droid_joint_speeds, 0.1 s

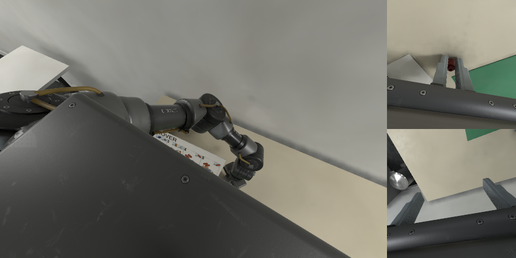R joints -4 136 1 124 -58 34 136, 357 -478 549, 0 0 -100, 0 100 0, 110. L joints 55 -13 -118 67 -62 -20 -41, 318 -42 18, -8 5 -100, -56 -83 1, 15. Torso joints 885. Base. Head 32 62. Camera 105 33 832, 40 25 -88, 53 -85 0

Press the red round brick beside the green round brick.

[0.00, 0.00, 0.00, 0.00, 0.00, 0.00, 0.00, 0.00, 0.00, 0.00, 0.00, 0.00, 0.00, 0.00, 0.00, 1.00, 0.000, 0.000, 0.000, 0.00, 0.00, 0.00]
